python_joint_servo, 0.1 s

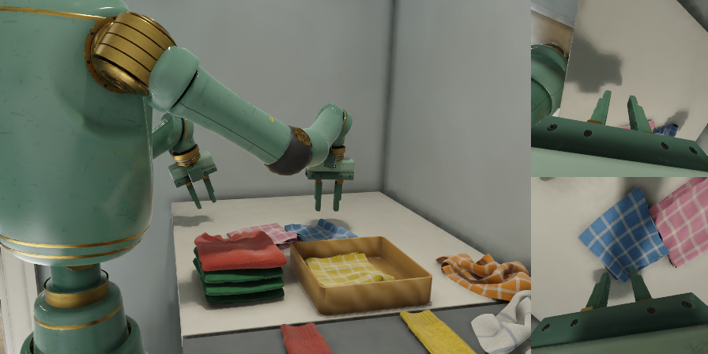R joints 60 14 -47 64 87 -121 16, 570 -147 871, -1 3 -100, -85 52 2, 34. L joints 9 7 -37 127 47 -138 -19, 360 93 862, 35 -2 -94, 89 -30 34, 30. Torso joints 348. Base. Camera -233 -977 1222, 58 78 -24, 81 -59 1
right.servo_j([1.040, 0.238, -0.825, 1.121, 1.515, -2.104, 0.280])
right.gripper.move(0.034)
left.servo_j([0.151, 0.125, -0.651, 2.224, 0.825, -2.407, -0.332])
left.gripper.move(0.030)
torso.move(0.348)
base.move(0.000, 0.000, 0.000)

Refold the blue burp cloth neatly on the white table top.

right.servo_j([1.051, 0.239, -0.817, 1.080, 1.521, -2.094, 0.139])
